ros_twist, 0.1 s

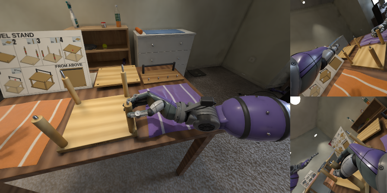R 440 -17 125, -24 97 -1, 97 24 8, 18, tips 15 29 125, 21 62 126, 4 61 126, -13 60 121. L 466 379 204, 29 -24 -93, -71 59 -38, 29, tips 56 -104 74, 27 -143 97, 5 -153 102, -17 -145 98. Base. Head -12 40. Camera 227 -18 348, 75 -16 -64, -21 -98 0

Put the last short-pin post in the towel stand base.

right_twist: {linear: {x: -0.003, y: -0.008, z: 0.009}, angular: {x: 0.00, y: 0.00, z: 0.00}}
right_gripper: {position: 0.020}
right_thumb: {thumb_x: 0.000, thumb_y: 0.000, thumb_z: 0.000}
right_index: {index_x: 0.001, index_y: 0.017, index_z: 0.001}
right_middle: {middle_x: 0.000, middle_y: 0.013, middle_z: 0.002}
right_ring: {ring_x: -0.002, ring_y: 0.015, ring_z: 0.001}
left_twist: {linear: {x: 0.000, y: 0.000, z: 0.000}, angular: {x: 0.00, y: 0.00, z: 0.00}}
left_gripper: {position: 0.029}
left_thumb: {thumb_x: 0.000, thumb_y: 0.000, thumb_z: 0.000}
left_index: {index_x: 0.000, index_y: 0.000, index_z: 0.000}
left_middle: {middle_x: 0.000, middle_y: 0.000, middle_z: 0.000}
left_ring: {ring_x: 0.000, ring_y: 0.000, ring_z: 0.000}
cmd_vel: {linear: {x: 0.000, y: 0.000}, angular: {z: 0.00}}
head: {pan: 0.00, tilt: 0.00}
